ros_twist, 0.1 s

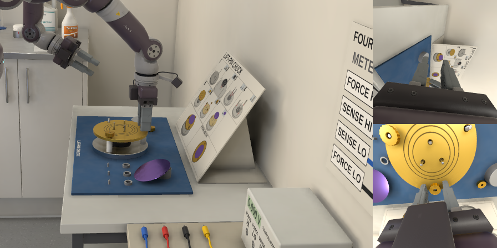R 545 -6 85, 0 0 -100, -9 100 0, 34. L 399 318 161, 86 -23 -45, 44 -11 89, 30. Base. Camera 384 -1461 642, 18 92 -35, 98 -16 8

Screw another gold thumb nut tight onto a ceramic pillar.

right_twist: {linear: {x: 0.000, y: 0.000, z: 0.000}, angular: {x: 0.00, y: 0.00, z: 0.00}}
right_gripper: {position: 0.034}
left_twist: {linear: {x: 0.000, y: 0.000, z: 0.000}, angular: {x: 0.00, y: 0.00, z: 0.00}}
left_gripper: {position: 0.030}
cmd_vel: {linear: {x: 0.000, y: 0.000}, angular: {z: 0.00}}
